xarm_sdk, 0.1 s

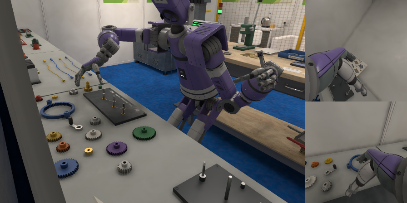R 538 -124 141, 28 49 -83, 86 -50 0, 96, tips 15 -12 123, 21 106 124, 4 106 125, -13 107 122. L 217 507 281, 95 -25 -17, -30 -89 -34, 96, tips 15 12 123, 21 -106 124, 4 -106 125, -13 -107 122. Camera 898 916 539, -53 -74 -42, -82 58 1
right.set_servo_cartesian([538.2, -123.7, 141.3, -179.8, -34.3, 59.7])
right.set_gripper_position(850)
right.move_thumb(15.0, -12.0, 123.1)
right.move_index(21.1, 105.6, 124.2)
right.move_middle(4.0, 105.8, 125.3)
right.move_ring(-12.5, 106.7, 121.6)
left.set_servo_cartesian([216.8, 507.0, 281.0, -117.2, -67.6, -79.3])
left.set_gripper_position(850)
left.move_thumb(15.0, 12.0, 123.1)
left.move_index(21.1, -105.6, 124.2)
left.move_middle(4.0, -106.2, 125.3)
left.move_ring(-12.6, -106.9, 121.5)

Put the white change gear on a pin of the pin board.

right.set_servo_cartesian([538.2, -123.6, 141.3, -179.8, -34.3, 59.8])
right.set_gripper_position(746)
right.move_thumb(14.9, -12.0, 123.1)
right.move_index(17.1, 105.7, 124.2)
right.move_middle(4.0, 58.8, 108.3)
right.move_ring(-12.5, 66.7, 115.6)
